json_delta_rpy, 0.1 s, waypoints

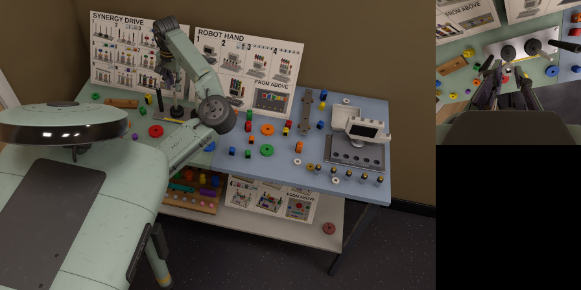R 723 5 171, 0 0 -100, -25 -97 0, 24. Base. Camera -271 -419 1175, 60 15 -79, 25 -97 0

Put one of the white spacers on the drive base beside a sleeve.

{"arm": {"position": {"x": 0.2, "y": -0.2, "z": -29.4}, "rotation": {"roll": 0.2, "pitch": -0.1, "yaw": 0.3}, "grip": 0.00}, "base": {"forward": 0.3, "left": 0.1, "turn_left": 0.0}}
